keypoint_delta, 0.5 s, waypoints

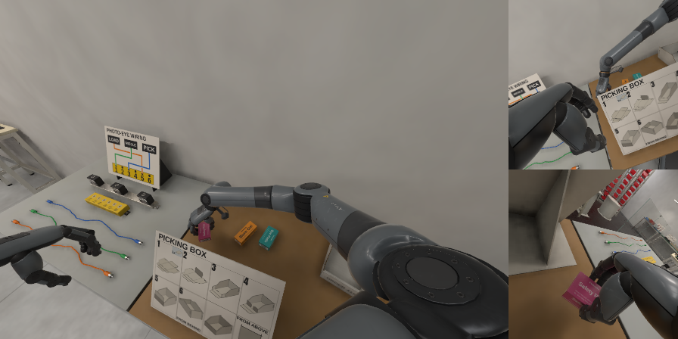R -224 682 407, 0 100 0, -95 0 -31, 44, tips 17 14 124, 26 76 125, 6 75 125, -15 74 121. L -381 391 152, 24 97 -7, -26 0 -97, 43, tips 17 -17 123, 26 -76 125, 6 -76 124, -15 -77 121. Base. Camera 760, 0 64 77, 100 0 0

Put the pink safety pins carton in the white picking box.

R640468498487499466514499531t501520497i499489498m500494499r500496499 L500500500500500505498500496t500500500i500500500m500500500r500500500 B500500500
